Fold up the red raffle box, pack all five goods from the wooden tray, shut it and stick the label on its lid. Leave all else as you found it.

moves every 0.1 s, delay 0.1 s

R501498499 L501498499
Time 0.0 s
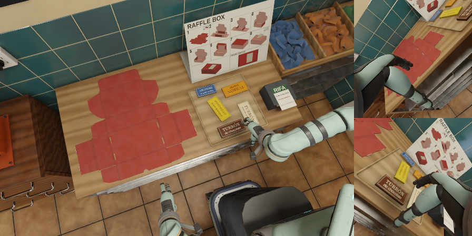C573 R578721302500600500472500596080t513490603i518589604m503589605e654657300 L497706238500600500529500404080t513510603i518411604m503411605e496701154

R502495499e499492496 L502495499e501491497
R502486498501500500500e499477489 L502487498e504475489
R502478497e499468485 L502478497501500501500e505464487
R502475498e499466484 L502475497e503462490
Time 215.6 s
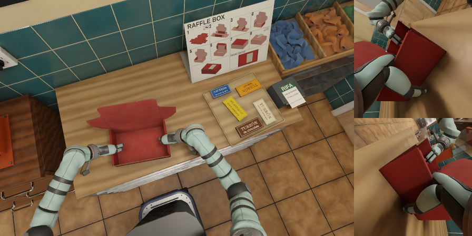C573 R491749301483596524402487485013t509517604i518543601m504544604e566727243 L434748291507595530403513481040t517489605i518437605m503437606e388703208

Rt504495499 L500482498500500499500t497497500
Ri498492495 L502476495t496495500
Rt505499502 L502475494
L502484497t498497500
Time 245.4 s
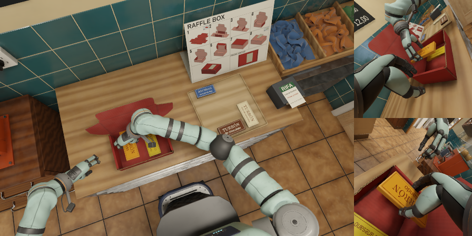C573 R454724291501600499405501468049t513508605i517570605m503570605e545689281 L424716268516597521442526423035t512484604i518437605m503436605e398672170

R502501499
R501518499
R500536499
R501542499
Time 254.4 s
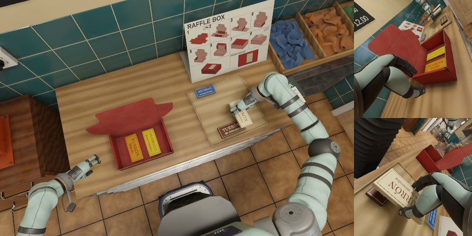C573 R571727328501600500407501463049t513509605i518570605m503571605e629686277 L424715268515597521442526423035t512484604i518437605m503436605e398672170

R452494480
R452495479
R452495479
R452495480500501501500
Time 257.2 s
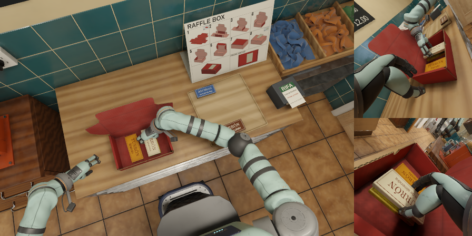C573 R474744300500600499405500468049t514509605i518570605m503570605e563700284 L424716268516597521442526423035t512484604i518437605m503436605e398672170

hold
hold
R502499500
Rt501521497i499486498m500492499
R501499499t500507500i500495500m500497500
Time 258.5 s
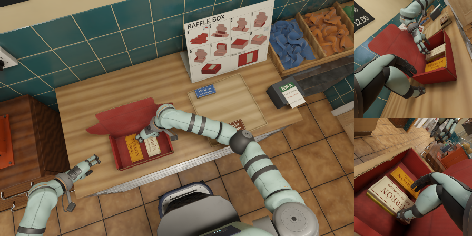C573 R474732300500600500405500469063t513501605i518577606m503577606e565695288 L424716268516597521442526423035t512484604i518437605m503436605e398672170

R531477505500513500500e532498507
R538489506499516500500t500501500
R540496506499518500500
R541499506500518500500
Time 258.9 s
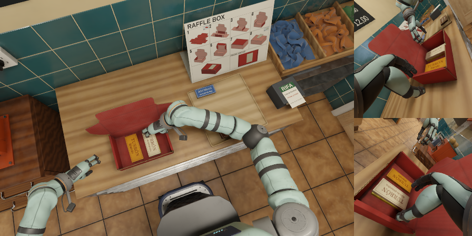C573 R485721302500600500401500486067t513499605i518579606m503579605e578692291 L424716268516596521442526423035t512484604i518437605m503436605e398672170

R540500506499517499500
R539500506499517499500
R539500506500518500500
R540501506500518500500e536503489
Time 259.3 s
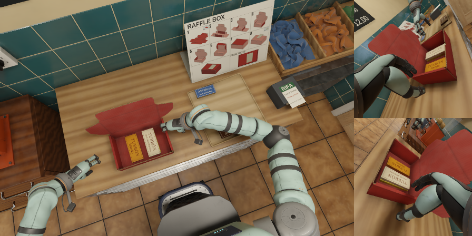C573 R503721305500600500401500514066t513500605i518579606m503579605e596693290 L424716268516596521442526423035t512484604i518437605m503436605e398672169

R540503505499517499500
R540503506499517499500
R539504506500517500500
R539505505500518500500
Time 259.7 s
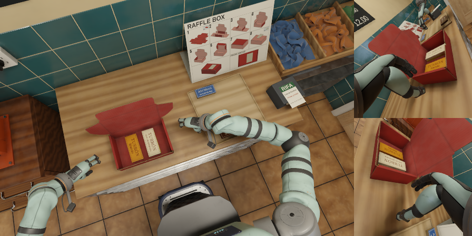C573 R522722308500600500410500543066t513500605i518579606m503579605e617692283 L424716268516596521442526423035t512484604i518437605m503436605e398672170

R539505505500518500500
R538505505500517499500
R538505505500517499500
R538505505500518500500
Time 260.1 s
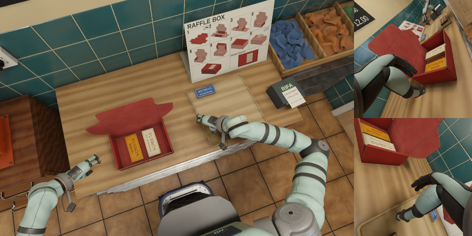C573 R539725311500600500425500566066t513500605i518579606m503579605e630690275 L424715268516596521442526423035t512484604i518437605m503436605e398672170

R539504505500518500500e524495480
R539504505500517499500
R539505505500517499500
R539504504500518500500
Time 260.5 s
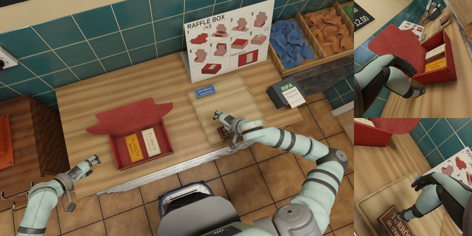C573 R554727313499600500443500582066t513500605i518579606m503579605e638688268 L424716268516597521442526423035t512484604i518437605m503436605e398672170

R536504504500516500500
R522502502500510499500
R507500500
hold
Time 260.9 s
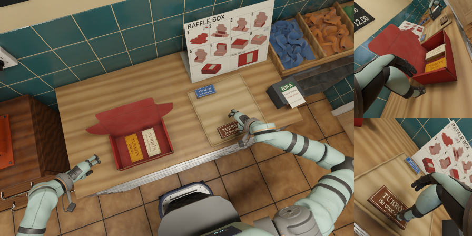C573 R569729315499600500462500593066t513500605i518579606m503579605e645683261 L424715268516597521442526423035t512484604i518437605m503436605e398672170

hold
R500516499
R501533499
R501535499
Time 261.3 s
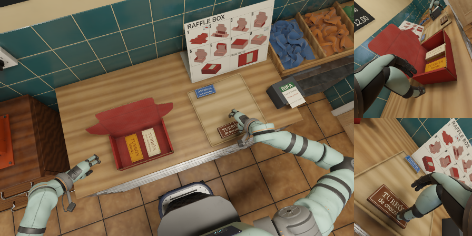C573 R568735315500600499463500593066t513500605i518579606m503579605e644688259 L424716268516597521442526423035t512484604i518437605m503436605e398672170

R500529499
R500518499
R500508500
R499503501
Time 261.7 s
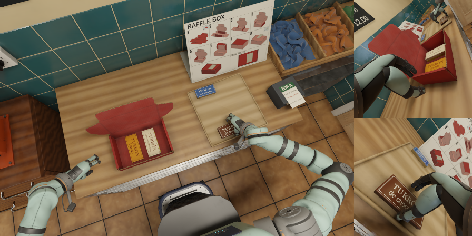C573 R569746315500600499463500593066t513500605i518579606m503579605e643693257 L424715268515597521442526423035t512484604i518437605m503436605e398672170

R499500502
R499499503
R499500504
R499502503
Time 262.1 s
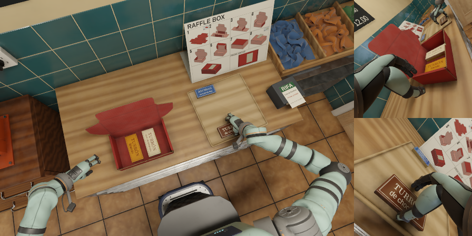C573 R568747316500600500463500593066t513500605i518579606m503579605e642695258 L424715268516597521442526423035t512484604i518437605m503436605e398672170

R500503500
hold
hold
hold
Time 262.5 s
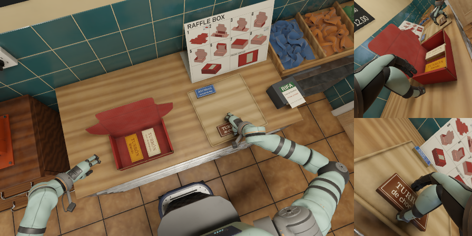C573 R568748317500600500463500593066t513500605i518579606m503579605e641696258 L424716268516597521442526423035t512484604i518437605m503436605e398672170

Rt500505500i500495500m500495500
R501499500t500510500i500490500m500489500
Rt500511500i500489500m500488500
Rt500497500i500489500m500489500
Rt500504500i500499500m500500499
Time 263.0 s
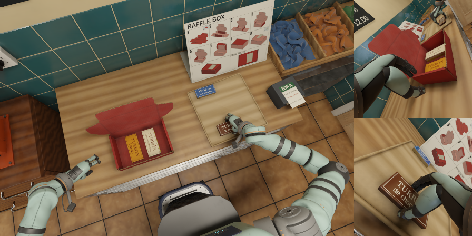C573 R568748317500600500463500593052t513506605i518571606m503571606e641696258 L424716268516597521442526423035t512484604i518437605m503436605e398672170

Rt501517499i500494500m500498499
Rt502531496i499490499m500497499
Rt502529495i499486498m500493498
R500490499t501528495i499482497m500489498
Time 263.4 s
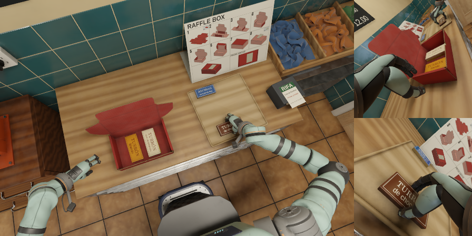C573 R568748317500600500463500593050t513508605i518570606m503571605e641696258 L424715268516597521442526423035t512484604i518437605m503436605e398672170

R500475499i500481497m501488498
R493464498500496500500
R481460495500490500500t501527494
R470464492500486500500
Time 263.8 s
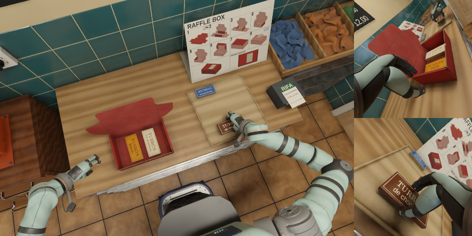C573 R566739317500600500460500592049t513508605i518570606m504570605e642691261 L424715268515597521442526423035t512484604i518437605m503436605e398672170

R462472491500483500500
R457481490500482500500
R455487489500482501500
R454491489500482501500
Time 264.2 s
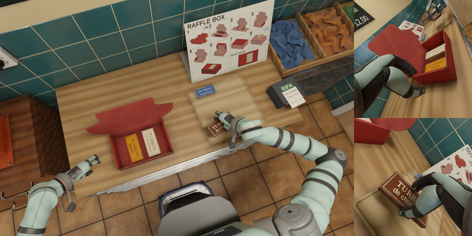C573 R550727313501600500439500580049t513508604i518570606m504570605e635689271 L424716268515597521442526423035t512484604i518437605m503436605e398672170

R453493488500482501500
R453493488500482500500
R452492488500482500500t503528495
R452493489500482501500e459508516
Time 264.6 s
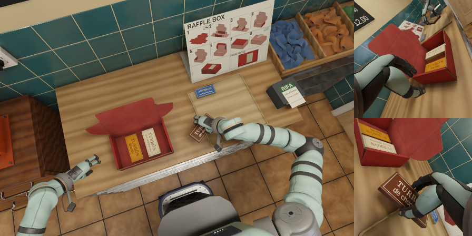C573 R526724308501600500418501557049t513508604i518570606m504570605e615693283 L424716268515597521442526423035t512484604i518437605m503436605e398672170

R453495488500482501500
R454496488500482501500
R453497488500482501500
R453498488500482501500
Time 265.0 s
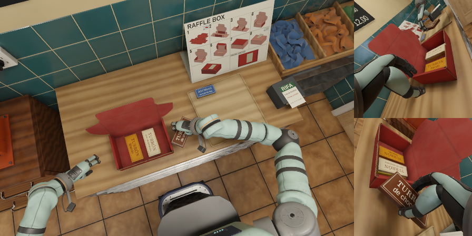C573 R507723303501600500406501535049t513508605i518570606m504570605e601694288 L424716268515597521442526423035t512484604i518437605m503436605e398672170

R453499489500483501500
R453500489500483501500
R453499488500482501500e451499497
R454499488500482501500
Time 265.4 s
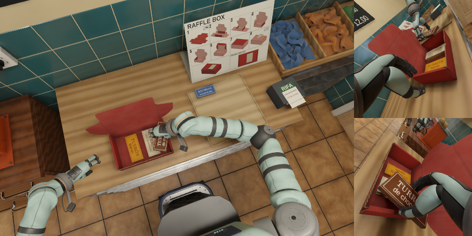C573 R485723299501600499400501508049t514508605i518570606m504570605e580693291 L424716268516597521442526423035t512484604i518437605m503436605e398672170

R453500489500482501500
R453500489500483501500
R454499489501483501500
R465499491501487501500
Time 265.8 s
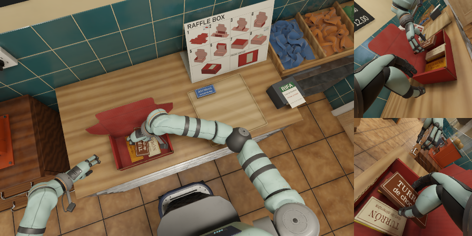C573 R461724293501600499403501476049t514508605i518570606m504570605e551688285 L424716268516597521442526423035t512484604i518437605m503436605e398672170

R485499495500494501500
hold
hold
hold
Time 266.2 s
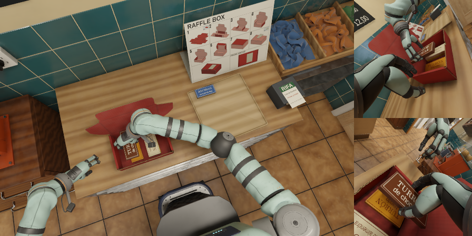C573 R454724291501600499405501468049t514508605i518570606m504570605e546687283 L424716267516597521442526423035t512484604i518437605m503436605e398672170

hold
R501515499
R501532499
R501538499
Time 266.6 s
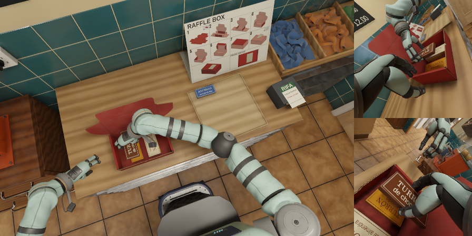C573 R454727291501600499405500468049t514508605i518570606m504570605e546688282 L424716268516597521442526423035t512484604i518437605m503436605e398672169

R502537499501500501500
R502527499
R502516499
R502507499
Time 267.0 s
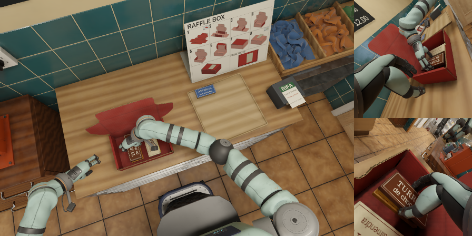C573 R454743291500600500405500468049t514508605i518570606m504570605e545695278 L424716268516597521442526423035t512484604i518437605m503436605e398672170

hold
hold
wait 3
R502497499
hold
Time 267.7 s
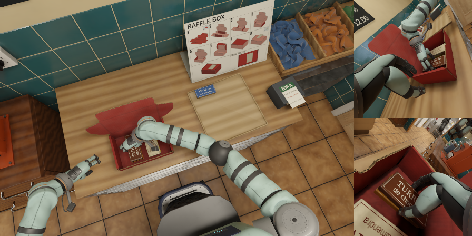C573 R454745291500600500405500468049t514508605i518570606m504570605e545696277 L424716268516597521442526423035t512484604i518437605m503436605e398672170

hold
R502499499t501521497i499487498m499492499
R501500499t500507500i500496500m500497500
Rt500499500i500501500m500501500
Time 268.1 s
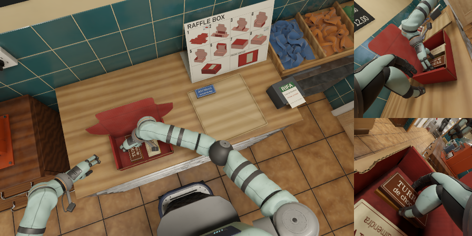C573 R455745291500600500405500468049t514508605i518570605m504570605e545696277 L424716268516597521442526423035t512484604i518437605m503436605e398672170

R501495499t500499500i500501500m501501500
R502479499t500499500i500502500m500502500
R503462500t500498500i500502500m500503500
R505452501500501500500t500494500i500506500m500506500
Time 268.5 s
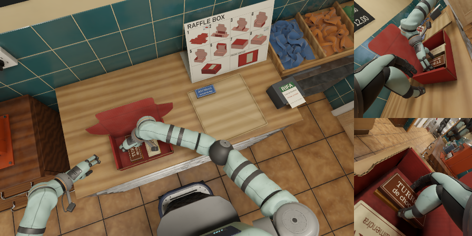C573 R454742291500600500405500468053t514505605i518571605m504571606e545695278 L424716268516597521442526423035t512484604i518437605m503436605e398672170

R508450501499503500500t500493500i500507500m500507500
R524463505499508500500t499495500
R540480509500514500500t499499500
R549492512499518500500
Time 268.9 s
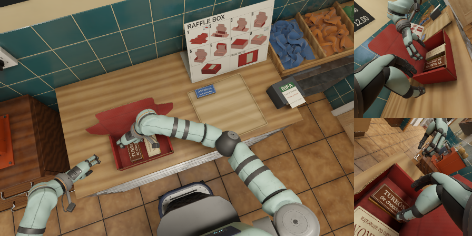C573 R459723293500600500403500474066t513499605i518578606m504578606e553689286 L424716268516596521442526423035t512484604i518437605m503436605e398672170

R551497513499518499500
R550499512499518499500
R549500511499518499500
R549501511499518499500
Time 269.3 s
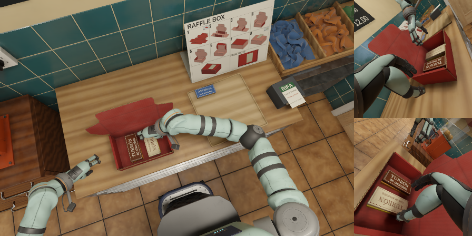C573 R481721298499600500400499502066t513500605i518579606m504579606e575692291 L424715268516597521442526423035t512484604i518437605m503436605e398672169

R549501512499519499500
R549500513500519500500
R549499515500518500500e542501492
R543501521499518499500
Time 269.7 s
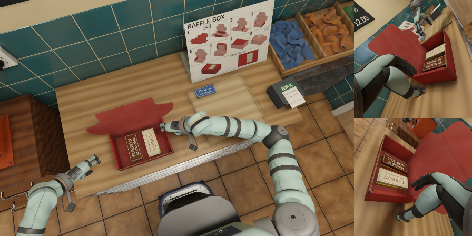C573 R502721304499600500405499530066t513500605i518579606m504579606e596693290 L424716268516596521442526423035t512484604i518437605m503436605e398672169

R536504528499519499500
R529505536500519499500
R524505541500518499500
R523506543500518500500
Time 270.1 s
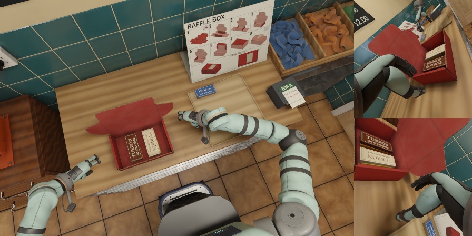C573 R519723318500600499419500558066t513500605i518579606m504579606e609692287 L424715268516597521442526423035t512484604i518437605m503436605e398672170

R523506544501519500500
R522506543501519499500
R522506543501519499500
R522506543501518500500
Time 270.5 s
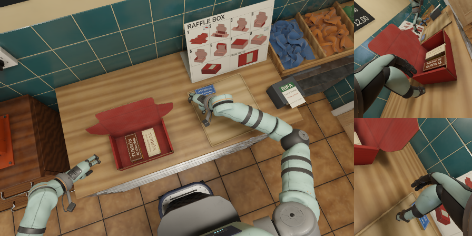C573 R529726338500600499438501579066t513500605i518579606m504579606e609691287 L424716268516597521442526423035t512484604i518437605m503436605e398672170

R523506543501518500500
R523505544501519500500
R520505540501518500500
R512503524501511500500
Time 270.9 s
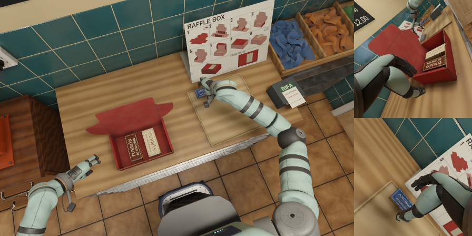C573 R537728355499600499460501591066t513500605i518579606m504579606e606690289 L424716268515597521442526423035t512484604i518437605m503436605e398672169

R505500507
hold
hold
hold
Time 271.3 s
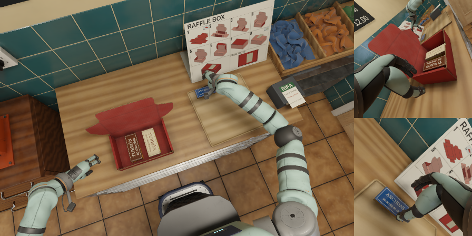C573 R540729362499600500469500595066t513500605i518579606m504579606e604690289 L424716268516597521442526423035t512484604i518437605m503436605e398672169

hold
R500500500
hold
hold
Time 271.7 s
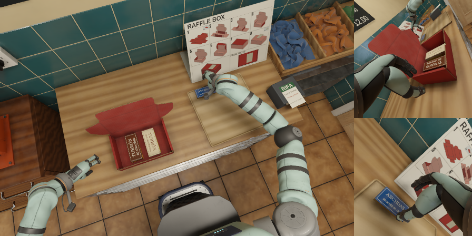C573 R540730362499600500469500595066t513500605i518579606m504579606e603690289 L424716268516597521442526423035t512484604i518437605m503436605e398672169

hold
R501516499t500504500i500496500m500495500
R501533500
R501535500500501500500t500504500i500496500
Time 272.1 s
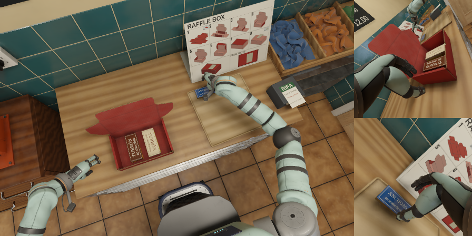C573 R540735362500600500468500595063t513501605i518577606m504577606e603691289 L424716267516597521442526423035t512484604i518437605m503436605e398672169

R501529500t500507500i499496500
R501518499t500501500i500499500
R500507498t500507500i500496500m500497499
R502502495t500498500i500501500m499500500
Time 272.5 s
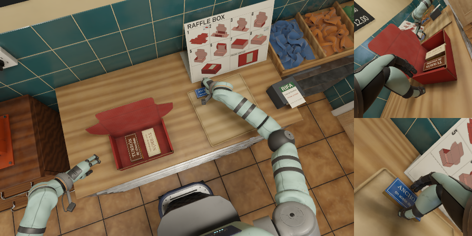C573 R540746362500600500469500595054t513506605i518573606m504574605e600697287 L424716268516597521442526423035t512484604i518437605m503436605e398672169

R503500491
R505500489
R505501489m500497500
R503502492m500496500
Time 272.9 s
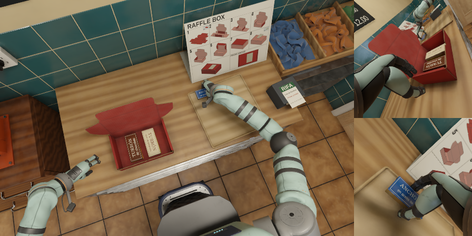C573 R541747359499600500469500595058t513505605i518574606m503578605e603698286 L424716268516597521442526423035t512484604i518437605m503436605e398672169

R502504496m500494500
Rm500493500
Rm500492500
Rm500491500
R502504498i500498500m501490499
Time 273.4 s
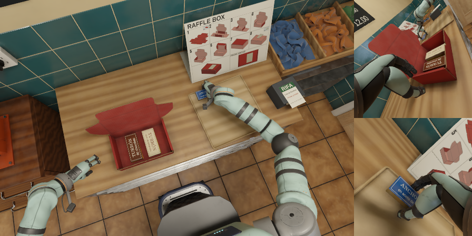C573 R541747358499600501469499595060t513504605i518575605m503579605e604698285 L424716267516597521442526423035t512484604i518437605m503436605e398672170

R502502498m501489499
R502489498m501488499
R501475498m500488499
R501465499m500497500
R501466499m500505501
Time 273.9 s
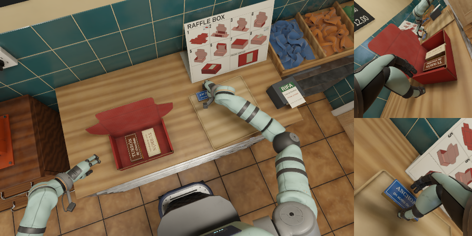C573 R541742357499600500469500595054t513504605i518574605m504568604e605696286 L424716268516597521442526423035t512484604i518437605m503436605e398672170

R502479499i500501500m500506501
R501492500
Rm500502500
hold
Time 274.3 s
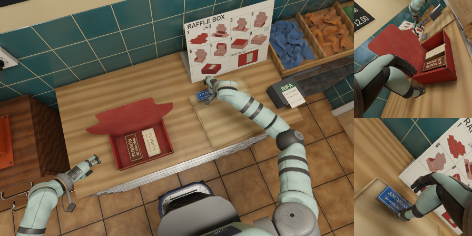C573 R541733357500600500469500595056t513504605i518574605m504573605e606693287 L424716268516597521442526423035t512484604i518437605m503436605e398672169

R501501499
R501512499500499500500
R501523500500498500500
R501526501
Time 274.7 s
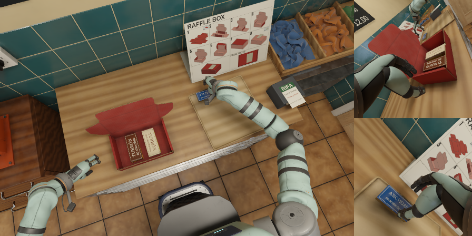C573 R541736357500600499469500595057t513504605i518574605m504574605e606694287 L424716268516597521442526423035t512484604i518437605m503436605e398672169

R501523501
R501515500
R501507498
R502502495
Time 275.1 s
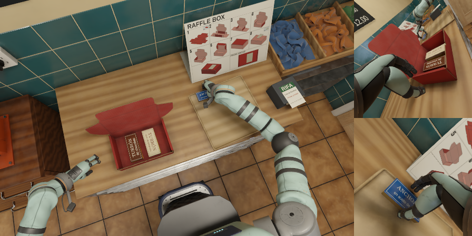C573 R541746358500600499468501595057t513504605i518574605m504574605e604698285 L424716268516597521442526423035t512484604i518437605m503436605e398672169

R503500491
R504500489
R505500489
R503502493m499496500
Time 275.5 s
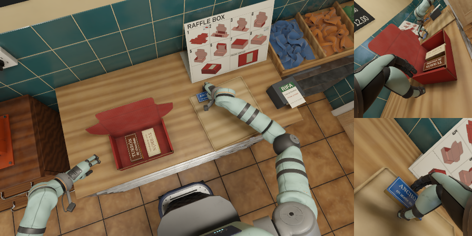C573 R542747355500600500468500595058t513504605i518574605m504577605e607699283 L424716268516597521442526423035t512484604i518437605m503436605e398672169

R502504497
Rm499495500
hold
R502504499m500494500
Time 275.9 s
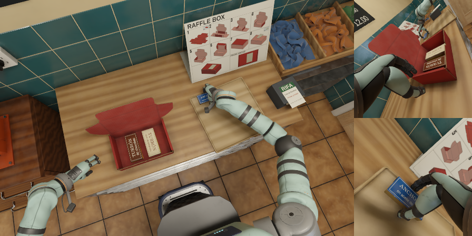C573 R543747354499600501468499595059t513504605i518574605m503577605e607699283 L424716267516596521442526423035t512484604i518437605m503436605e398672170

hold
R502503499500500500500t500502500i500497500m500498501
R500503501503500501500t500507500i500492500m500499501
R499503503506500502500t500511500i500488500m500500501
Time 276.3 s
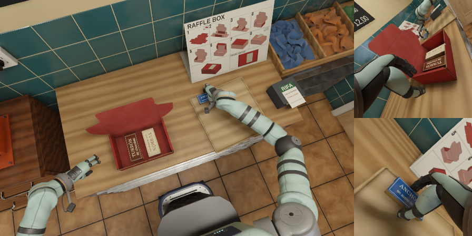C573 R542747354499600503467497594057t513505605i517573605m503576605e607700283 L424716267516597521442526423035t512484604i518437605m503436605e398672170

R499502502505500502500t500511500i500488500
Rt500499500i500495500m500499500
Rt501505499m500495499
R500501500t502516497i500490498m500492499
